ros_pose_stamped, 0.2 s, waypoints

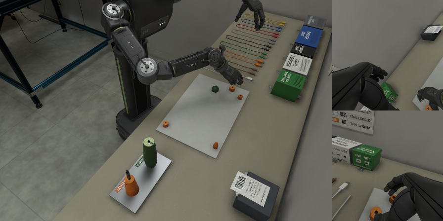R 580 101 88, -5 47 -88, 99 11 0, 46, tips 13 10 104, 20 68 105, 5 69 105, -9 34 56, -18 33 50. L 566 110 371, 0 0 -100, -100 0 0, 81, tips 13 10 103, 18 -89 104, 3 -90 105, -11 -90 102, -24 -88 86. Base. Camera 951 -752 828, -47 47 -75, 71 70 0
right_pose: {position: {x: 0.5804, y: 0.1012, z: 0.0884}, orientation: {x: -0.649, y: -0.721, z: -0.161, w: 0.180}}
right_gripper: {position: 0.0461}
right_thumb: {thumb_x: 0.0130, thumb_y: 0.0099, thumb_z: 0.1045}
right_index: {index_x: 0.0205, index_y: 0.0682, index_z: 0.1053}
right_middle: {middle_x: 0.0053, middle_y: 0.0690, middle_z: 0.1052}
right_ring: {ring_x: -0.0086, ring_y: 0.0340, ring_z: 0.0558}
right_little: {little_x: -0.0178, little_y: 0.0333, little_z: 0.0496}
left_pose: {position: {x: 0.5655, y: 0.1095, z: 0.3707}, orientation: {x: 0.708, y: -0.707, z: -0.001, w: 0.001}}
left_gripper: {position: 0.0806}
left_thumb: {thumb_x: 0.0127, thumb_y: 0.0103, thumb_z: 0.1033}
left_index: {index_x: 0.0177, index_y: -0.0891, index_z: 0.1042}
left_middle: {middle_x: 0.0033, middle_y: -0.0896, middle_z: 0.1052}
left_ring: {ring_x: -0.0105, ring_y: -0.0901, ring_z: 0.1021}
left_little: {little_x: -0.0237, little_y: -0.0879, little_z: 0.0857}
base: {forward: 0.0000, left: 0.0000, turn_left: 0.000}

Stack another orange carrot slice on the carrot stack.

right_pose: {position: {x: 0.5795, y: 0.1154, z: 0.0535}, orientation: {x: -0.639, y: -0.730, z: -0.162, w: 0.182}}
right_gripper: {position: 0.0466}
right_thumb: {thumb_x: 0.0130, thumb_y: 0.0100, thumb_z: 0.1045}
right_index: {index_x: 0.0205, index_y: 0.0683, index_z: 0.1053}
right_middle: {middle_x: 0.0053, middle_y: 0.0693, middle_z: 0.1052}
right_little: {little_x: -0.0175, little_y: 0.0334, little_z: 0.0498}
left_pose: {position: {x: 0.5655, y: 0.1092, z: 0.3707}, orientation: {x: 0.708, y: -0.707, z: -0.001, w: 0.000}}
